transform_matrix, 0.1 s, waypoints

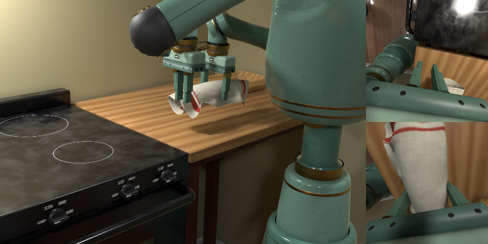R 358 -6 97, 5 -1 -100, 99 -14 5, 76. L 294 224 142, 0 0 -100, 99 -15 0, 22. Base. Camera -465 1164 472, 60 -74 -31, -77 -63 2
right matrix: 0.144 0.988 0.051 0.358 0.990 -0.143 -0.009 -0.006 -0.001 0.052 -0.999 0.097; gripper: 0.076
left matrix: 0.153 0.988 0.001 0.294 0.988 -0.153 0.000 0.224 0.000 0.001 -1.000 0.142; gripper: 0.022
base: 0.000 0.000 0.000

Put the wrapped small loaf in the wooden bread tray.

right matrix: 0.147 0.989 0.010 0.370 0.989 -0.147 0.002 -0.019 0.004 0.009 -1.000 0.102; gripper: 0.075
